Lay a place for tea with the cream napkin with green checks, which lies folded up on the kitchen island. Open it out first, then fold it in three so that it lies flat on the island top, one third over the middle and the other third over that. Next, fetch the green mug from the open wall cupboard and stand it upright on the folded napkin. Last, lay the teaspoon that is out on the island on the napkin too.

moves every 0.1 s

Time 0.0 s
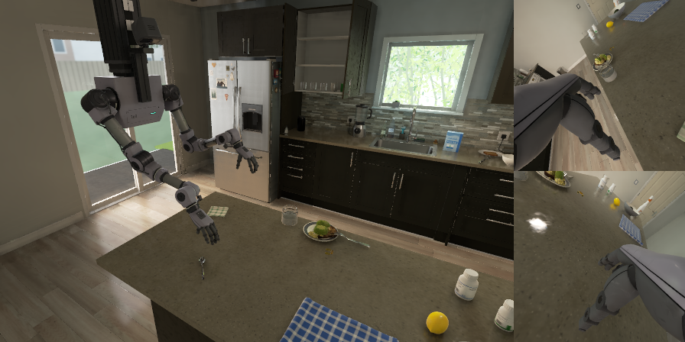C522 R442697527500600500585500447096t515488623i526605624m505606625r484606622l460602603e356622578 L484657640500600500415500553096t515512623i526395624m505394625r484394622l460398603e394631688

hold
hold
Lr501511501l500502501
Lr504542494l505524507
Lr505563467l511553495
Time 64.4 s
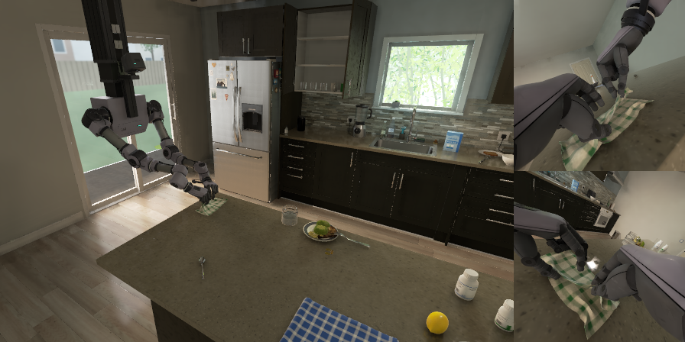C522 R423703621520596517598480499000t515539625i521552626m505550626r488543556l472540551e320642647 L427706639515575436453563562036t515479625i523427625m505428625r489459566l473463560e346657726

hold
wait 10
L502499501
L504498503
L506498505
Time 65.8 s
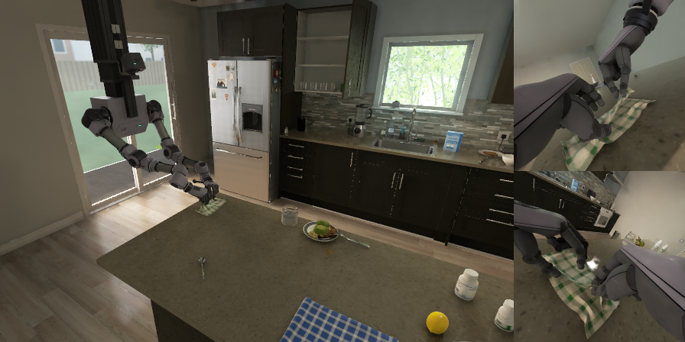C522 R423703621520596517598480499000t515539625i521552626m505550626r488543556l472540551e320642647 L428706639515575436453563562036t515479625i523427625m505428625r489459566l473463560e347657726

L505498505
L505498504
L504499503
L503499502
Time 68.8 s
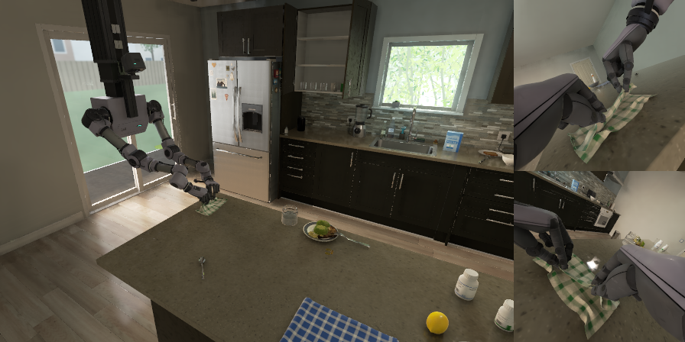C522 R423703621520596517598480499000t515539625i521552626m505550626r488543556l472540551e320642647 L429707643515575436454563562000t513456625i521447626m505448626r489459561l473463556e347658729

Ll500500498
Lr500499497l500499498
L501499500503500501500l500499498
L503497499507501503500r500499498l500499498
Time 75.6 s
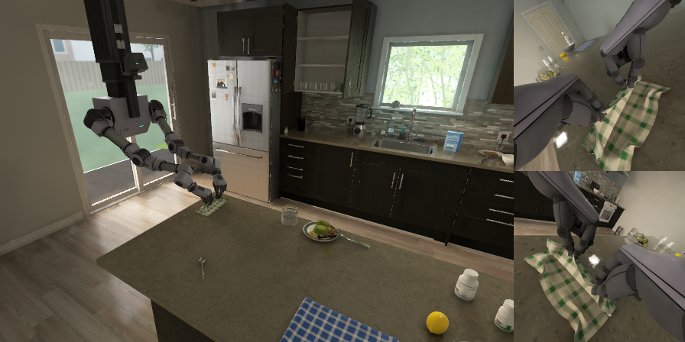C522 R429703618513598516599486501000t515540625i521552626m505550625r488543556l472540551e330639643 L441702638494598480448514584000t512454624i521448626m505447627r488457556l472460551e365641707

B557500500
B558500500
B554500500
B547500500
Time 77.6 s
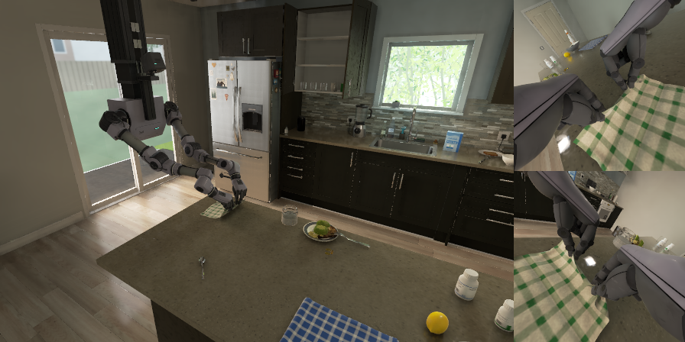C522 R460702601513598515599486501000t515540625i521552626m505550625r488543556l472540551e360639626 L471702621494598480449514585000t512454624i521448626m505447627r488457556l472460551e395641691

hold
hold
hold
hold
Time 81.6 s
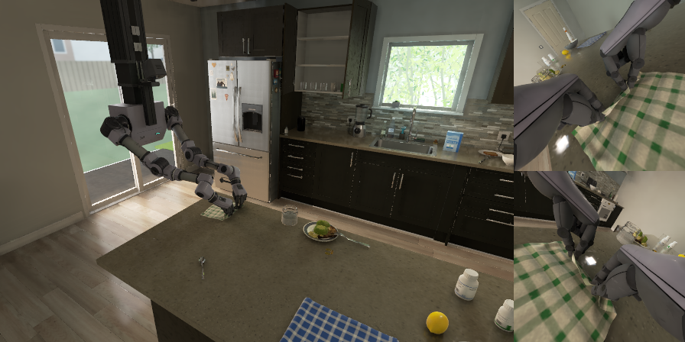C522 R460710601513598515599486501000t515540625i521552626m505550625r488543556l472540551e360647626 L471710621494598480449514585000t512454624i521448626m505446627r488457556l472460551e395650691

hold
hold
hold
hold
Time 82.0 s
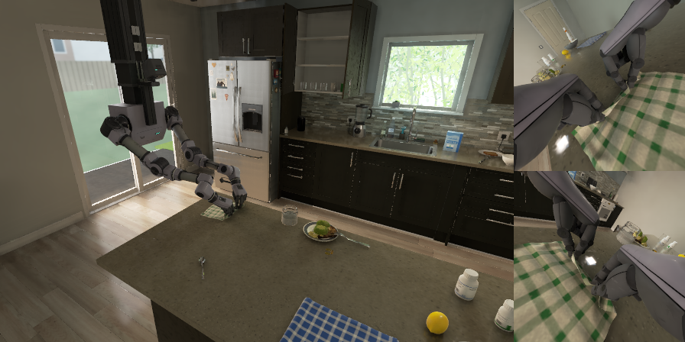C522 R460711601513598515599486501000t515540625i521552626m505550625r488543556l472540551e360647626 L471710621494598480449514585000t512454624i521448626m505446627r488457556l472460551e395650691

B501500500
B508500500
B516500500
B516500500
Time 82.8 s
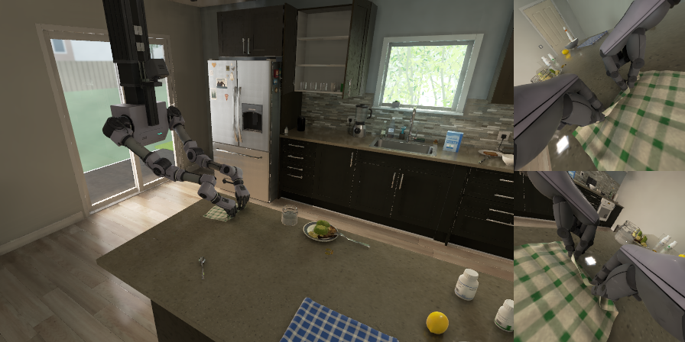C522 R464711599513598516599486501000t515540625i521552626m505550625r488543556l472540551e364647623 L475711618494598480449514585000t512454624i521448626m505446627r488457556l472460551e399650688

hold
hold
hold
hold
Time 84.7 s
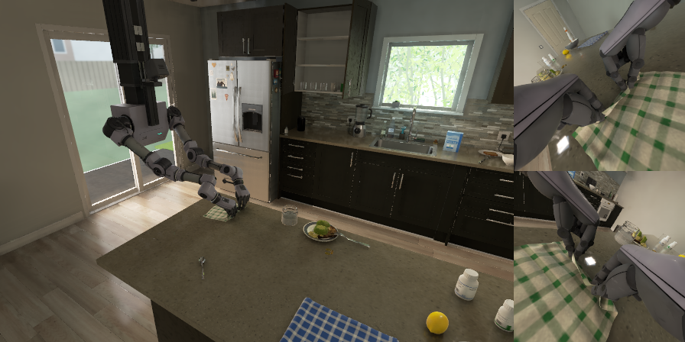C522 R464711598513598515599486501000t515540625i521552626m505550625r488543556l472540551e364647623 L475710618494598480449514585000t512454624i521448626m505446627r488457556l472460551e399649688

hold
hold
hold
hold
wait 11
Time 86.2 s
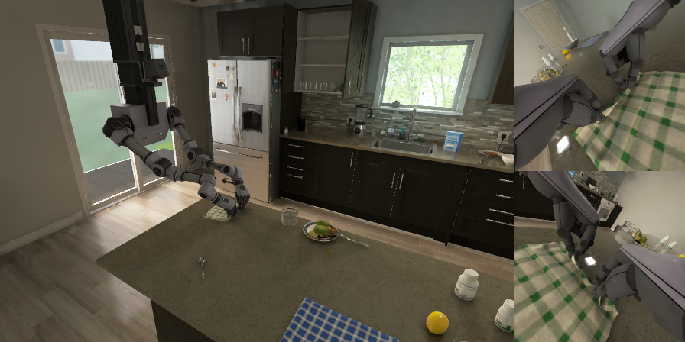C522 R464711598513598515599486501000t515540625i521552626m505550625r488543556l472540551e364647623 L475710618494598480449514585000t512454624i521448626m505446627r488457556l472460551e399649688

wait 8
Rt504529487i499484493m500489493r500500501l500500501 Lt506476489i499515494m500514492r500500501l500500501
Rt502511494i500498498m500501497r500498505l500499504 Lt504495496i500502498m500500497r500501505l500501504
Rt500491499i501511500m500514500r500500507l501498508 Lt503512500i501489500m500489498r500503507l501502506
Rt500485499i501514500m500515500r500498508 Lt503520501i501485500m500486499r500501506l500501506
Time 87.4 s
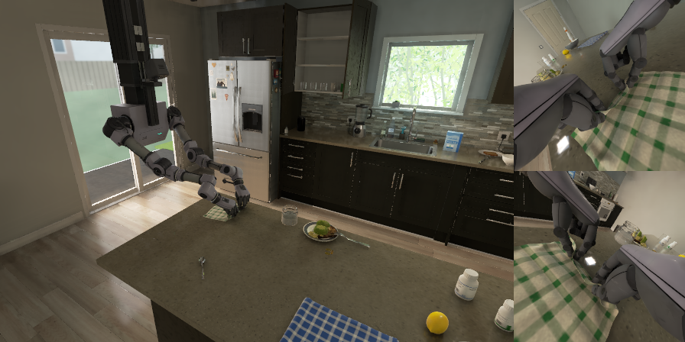C522 R464711598513598515599486501005t515538624i521558626m505558625r488542561l473538557e364647623 L475710618494598480449514585003t514459623i521442626m505440625r489460562l473461555e399649688

Rt500482500i501515499m500516501r500499505 Lt503523501i501485500m500487499r500501505l500501505
Rt500490500i501508499m500507500r500498503l500499502 Lt501513501i501492499m500494500r500500504l500501503
Rt500497500 Lt500504500m500499500
Rr500500501 Lr500500501
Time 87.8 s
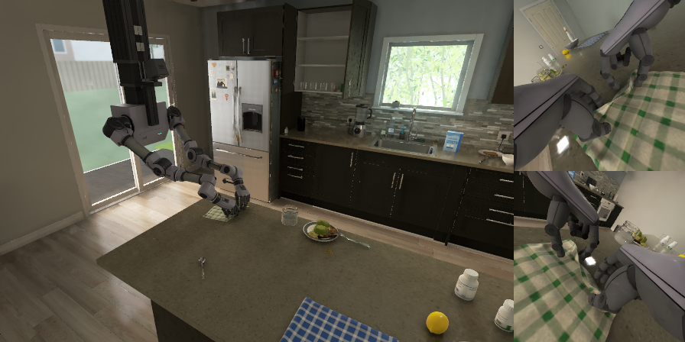C522 R464711598513598515599486501029t515524624i522569625m505569625r489540566l473537560e364647623 L475710618494598480449514585029t515475624i522431625m505431625r489460566l473462559e399649688

hold
Rt500501500 Li500501500
hold
R500499500 L500499500
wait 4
B501500500
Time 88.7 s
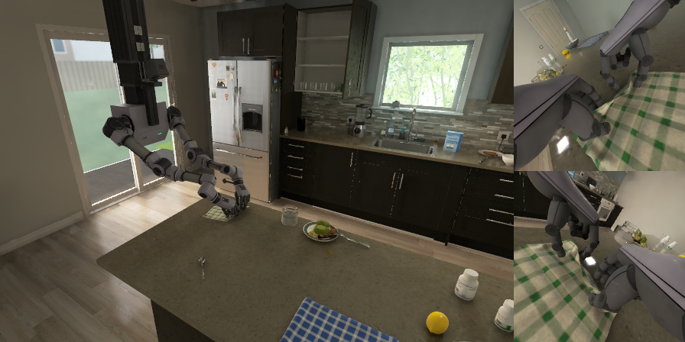C522 R464710598513598515599486501029t515525624i522569625m505569625r489540566l473537560e364647623 L475710618494598480449514585028t515475624i522432625m505431625r489460566l473462559e399650688

B503500500
B505500500
B507500500
B508500500
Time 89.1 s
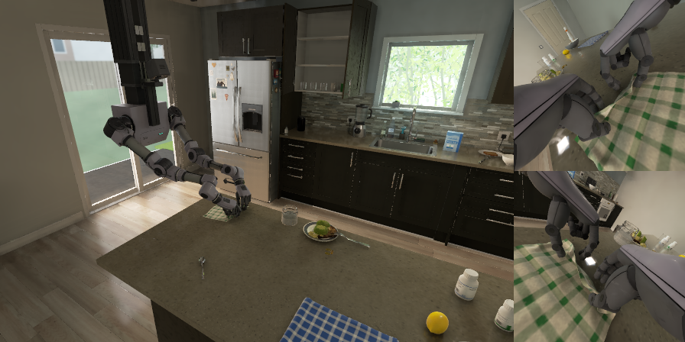C522 R466710597513598515599486501029t515525624i522569625m505569625r489540566l473537560e366647622 L477710617494598480449514585028t515475624i522432625m505431625r489460566l473462559e401650687

B509500500
B510500500
B510500500
B510500500
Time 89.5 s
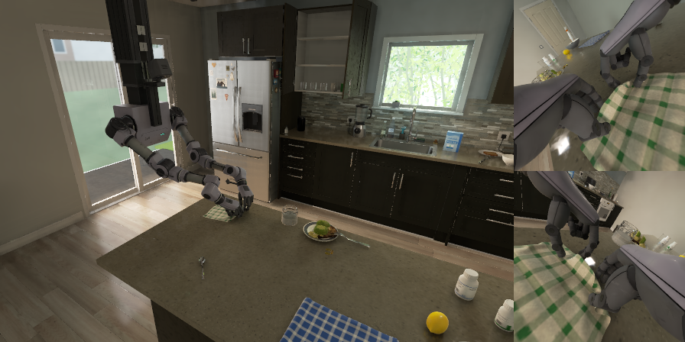C522 R470710595513598515599486501029t515525624i522569625m505569625r489540566l473537560e369647620 L481710615494598480449514585028t515475624i522432625m505431625r489460566l473462559e404650685

B509500500
Ri500501500 B508500500
Rt500505499i500499500m500498499r500500499l500501499 B506500500
Rt501510498i500496499m500496499r500500497l500500497 B504500500
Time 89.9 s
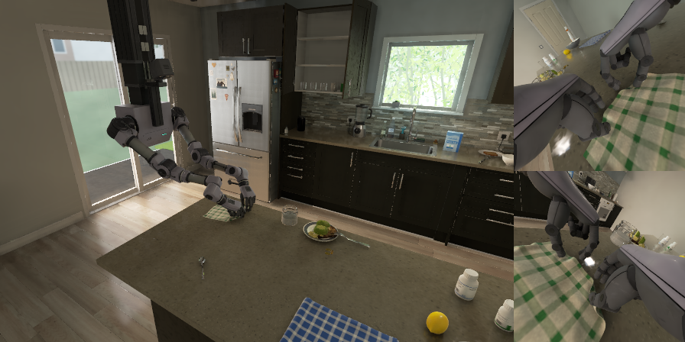C522 R473710594513598515599486501025t515528623i522569625m505568624r489540566l473538559e372647619 L484710613494598480449514585028t515475624i522432625m505431625r489460566l473462559e407650684

Rt501511498i500495499m500495499
Rt500496501i500502501m500502501r500500501l500500501
Ri500503501m500503501
Rm500503501
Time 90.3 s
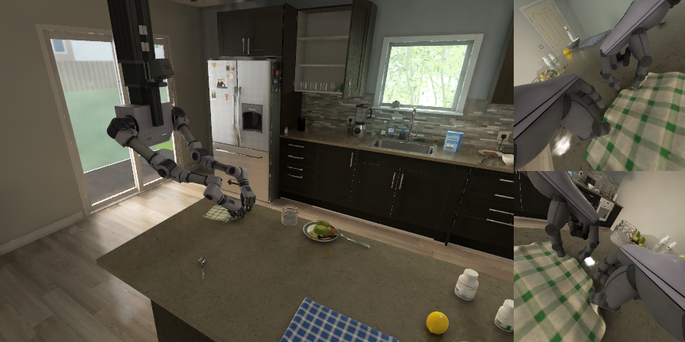C522 R473710594513598515599486501025t515528624i522568625m505568625r489540566l473538559e373647618 L484710613494598480449514585028t515475624i522432625m505431625r489460566l473462559e408650683

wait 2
Rt500499500
R500498500 L500498500
R500491500e500491500 L500491500e500491500
R500483500e500482500 L500483500e500482500
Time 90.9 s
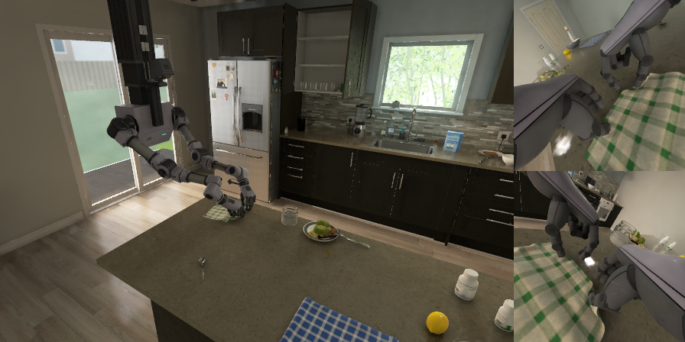C522 R473709594513598516599486501028t515526624i522569625m505568625r489540566l473538559e373646619 L484708614494598480449514585028t515475624i522432625m505431625r489460566l473462559e408649683

R501479500e500477499 L501479499e501477500
R500484500e500482500 L500484500e500482500
R499491500e500490500 L499491501e500490500
hold
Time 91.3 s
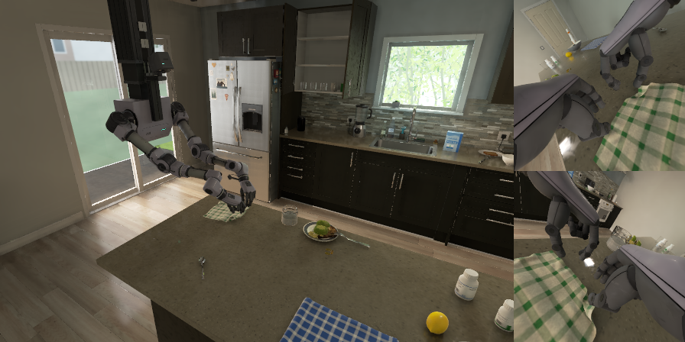C522 R473702594513598515599486501028t515526624i522569625m505568625r489540566l473538559e373638619 L484701613494598480449514585028t515475624i522432625m505431625r489460566l473462559e408641683

R500500500 L500500500
hold
hold
hold
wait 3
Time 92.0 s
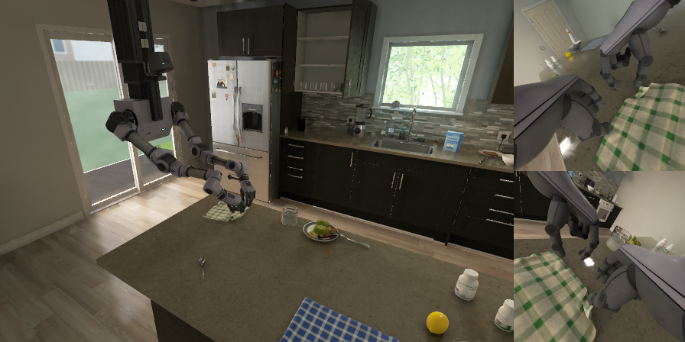C522 R473702594513598515599486501028t515526624i522569625m505568625r489540566l473538559e373639618 L484701613494598480449514585028t515475624i522432625m505431625r489460566l473462559e408641683

B502495506
B506483519
B510469534
B513461543
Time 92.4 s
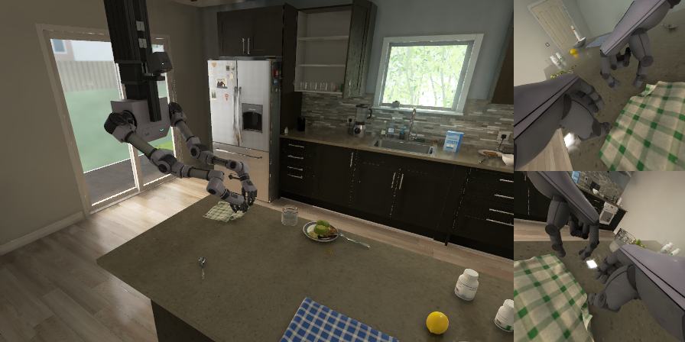C522 R477702595512598516599486508028t515526624i522569625m505568625r489540566l473538559e375639614 L487701615495598479443514581028t515475624i522432625m505431625r489460566l473462559e406641681

B513464540
B509475527
hold
hold
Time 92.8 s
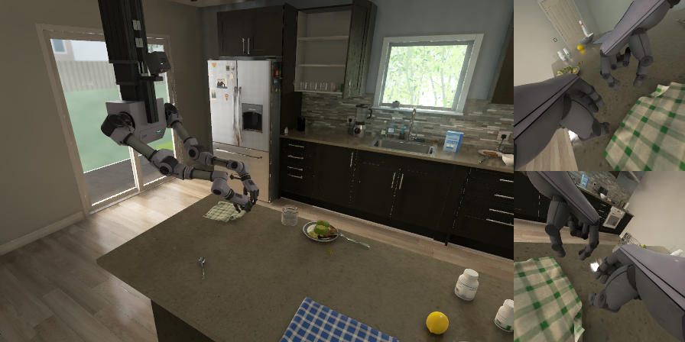C522 R482702595511598517598486515028t515526624i522569625m505568625r489540566l473538559e379638607 L490701616497598479438515577028t515475624i522432625m505431625r489460566l473462559e405641676

hold
hold
hold
hold
hold
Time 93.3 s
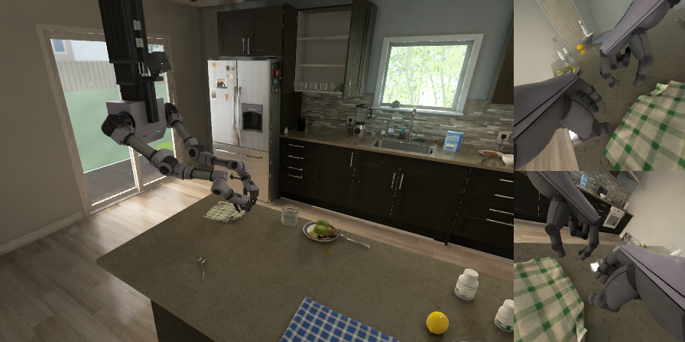C522 R481702596511598517598486514028t515526624i522569625m505568625r489540566l473538559e379639607 L489701617497598479438514577028t515475624i522432625m505431625r489460566l473462559e405641676

hold
R494500501498496501500
R487500502496491501500 L499500501501500500500
R481500503495488502500 L499501501502500500500
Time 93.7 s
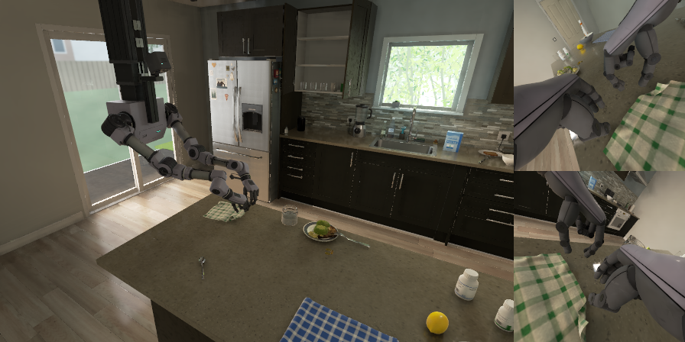C522 R478702596509599514597488523028t515526624i522569625m505568625r489540566l473538559e377641608 L489701617497598480438514577028t515475624i522432625m505431625r489460566l473462559e405641676

R478500503494485503500 L498501500502500500500
R477500503494484503500 L499500500502500499500
R476500503493484503500 L499501501502500499500
R476501503493484503500 L498501501502500500500
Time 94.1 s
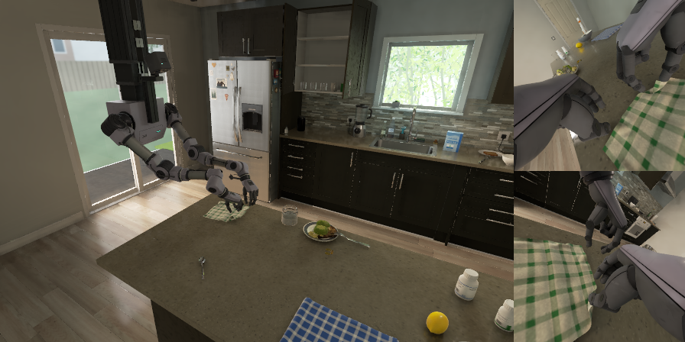C522 R467702597503600505589495545028t515526624i522569625m505568625r489540566l473538559e372646610 L489702618498599483438512577028t515475624i522432625m505431625r489460566l473462559e404641676

R479504503494485503500 L498500501502500500500
R486510502497490502500 L499500500502500500500
R494515502499495501500 L499501500502501500500
R498518500500497501500 L499500501502501499500
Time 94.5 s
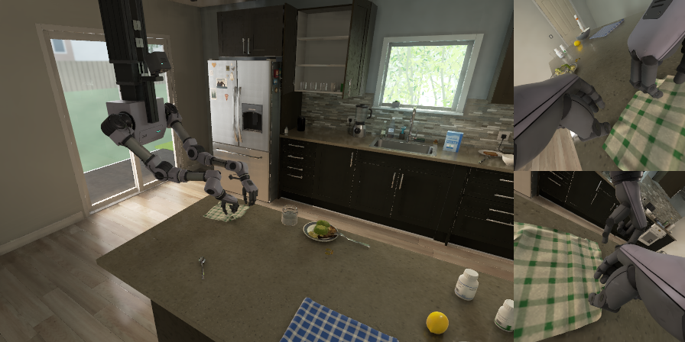C522 R462707598500600501582499557028t515526624i522569625m505568625r489540566l473538559e370648611 L488702618497599486439509578028t515475624i522432625m505431625r489460566l473462559e403641675

R502516498 L499500501502500499500
R505510495500501500500 L498501500502500500500
R508504492500503500500 L499500501502500500500
R510500491500504500500 L500500501502500500500
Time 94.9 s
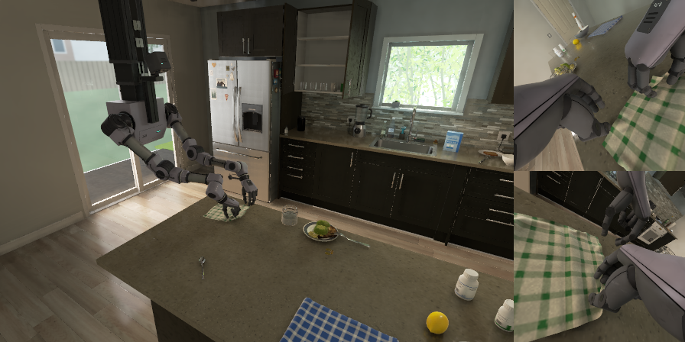C522 R464710595500600501583500555028t515526624i522569625m505568625r489540566l473538559e373645608 L488702619498599489438508578028t515475624i522432625m505431625r489460566l473462559e402642674

R510499491500504500500 L499501501502500500500
R510500491500504499500 L499501501502500499500
R509500491500504499500 L498500501502500499500
R509500491500505500500 L498500501502500500500
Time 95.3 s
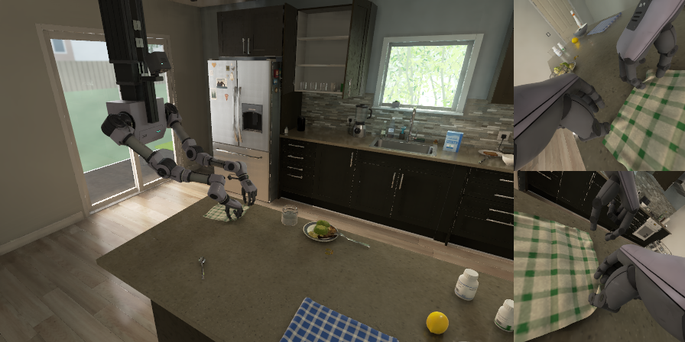C522 R468710592500600502587499550028t515526624i522569625m505568625r489540566l473538559e376641604 L487702619499600492439506579028t515475624i522432625m505431625r489460566l473462559e402642674

R509500491500505500500 L499501501503500500500
R509500491499505500500 L499501500
R509500491499505500500 L498501500502501500500
R509500491500505500500 L499501501502501500500
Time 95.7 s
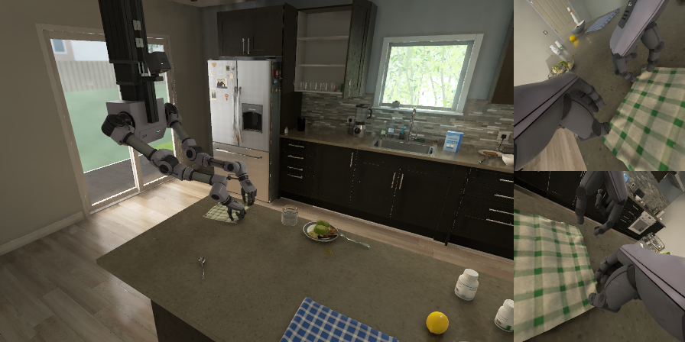C522 R472711588500600501590500543028t515526624i522569625m505568625r489540566l473538559e381635601 L486703620499600495439503579028t515475624i522432625m505431625r489460566l473462559e401642673

R509498490500506500500 L499500501502500499500
R508492491500506500500 L499500500502500499500
R506487494500505499500 L498501501502500500500
R504487496 L499501501502500500500
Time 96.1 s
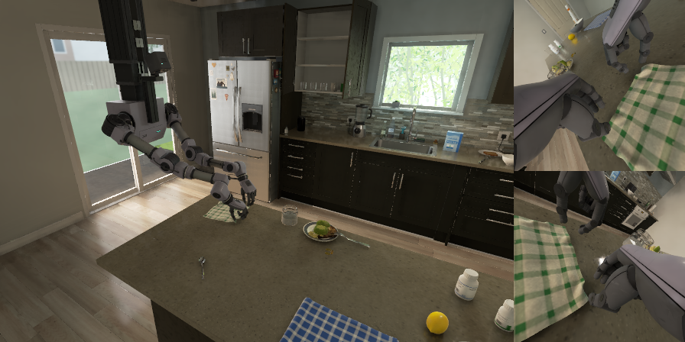C522 R476707584501600501593499536028t515526624i522569625m505568625r489540566l473538559e383631600 L486703620500600498439501579028t515475624i522432625m505431625r489460566l473462559e401642673

R502490498500502500500
R501494499
R500498500
hold
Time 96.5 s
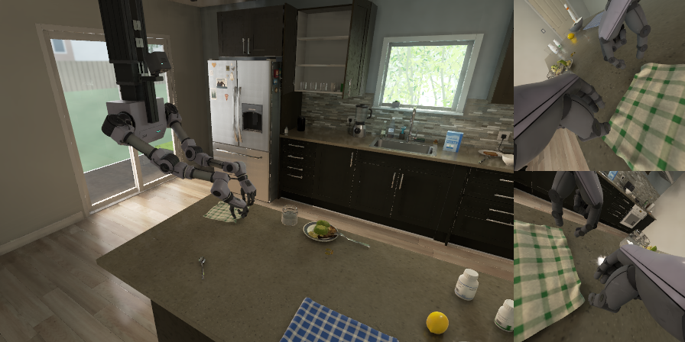C522 R476705584500600501594499535028t515526624i522569625m505568625r489540566l473538559e382633600 L486703620500600499439501579028t515475624i522432625m505431625r489460566l473462559e400642672

hold
R498501504500504500500t500498500i500501500m500502500 L499504500t500501500i500498500m500499500
R496502509500508500500 L498508499
R494504514500511500500 L497510500m500499500
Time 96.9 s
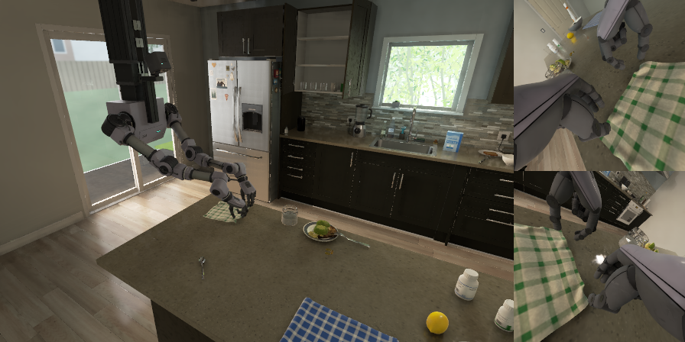C522 R475705587500600501596499528031t515524624i522569625m505570625r489540566l473538559e380637603 L485705620500600499439501579030t515476624i523430625m505431625r489460566l473462559e400642672

R494504513500513500500 L499508500
R496506510500509500500 L500507500
R497508506500504500500 L500507500
R499508502499502500500 L500507499
